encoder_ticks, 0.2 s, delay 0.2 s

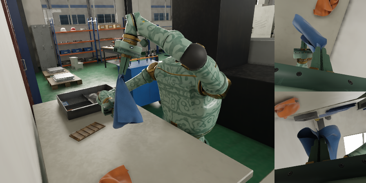R joints 68 36 -56 103 -73 51 111, 518 12 170, 0 98 -17, -100 -1 0, 3. L joints 139 18 -78 84 153 -137 31, 513 64 404, 37 0 -93, 93 0 37, 3. Torso joints 211. Base. Camera 849 753 570, -48 -82 -32, -85 52 -7
2822,2459,1409,3214,1221,2627,3311,3,3628,2252,1166,3009,3787,491,2406,3,211,0,0,2048

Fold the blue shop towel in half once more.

2823,2458,1409,3212,1222,2629,3311,50,3628,2252,1166,3009,3786,492,2406,3,211,0,0,2048
